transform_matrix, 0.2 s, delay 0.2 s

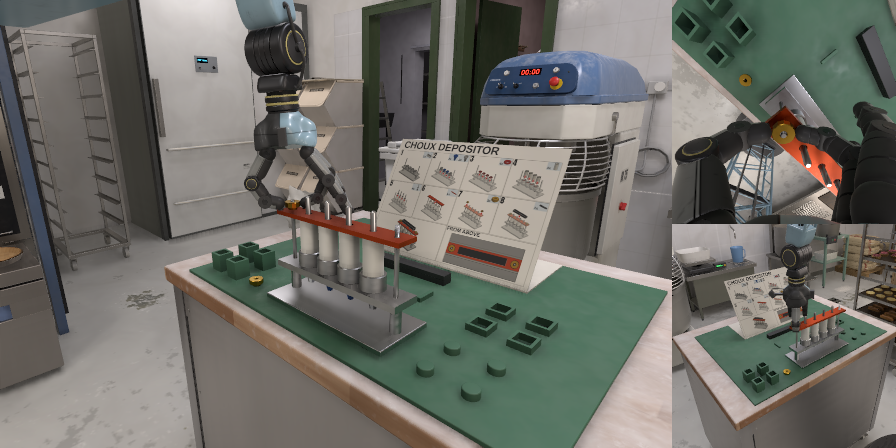R 568 258 1084, 3 -4 -100, 60 -80 5, 28, tips 0 -28 158, 30 98 175, 0 24 160, -30 103 173. Camera -15 -260 1277, 78 56 -28, 58 -82 -2
matrix: 0.803 0.595 0.033 0.568 0.596 -0.802 -0.040 0.258 0.003 0.052 -0.999 1.084; gripper: 0.028; thumb: 0.000 -0.028 0.158; index: 0.030 0.098 0.175; middle: 0.000 0.024 0.160; ring: -0.030 0.103 0.173

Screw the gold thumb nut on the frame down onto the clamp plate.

matrix: 0.046 0.997 0.054 0.569 0.999 -0.046 -0.001 0.258 0.001 0.054 -0.999 1.084; gripper: 0.038; thumb: 0.000 -0.031 0.158; index: 0.030 0.117 0.163; middle: 0.000 0.030 0.160; ring: -0.030 0.117 0.164
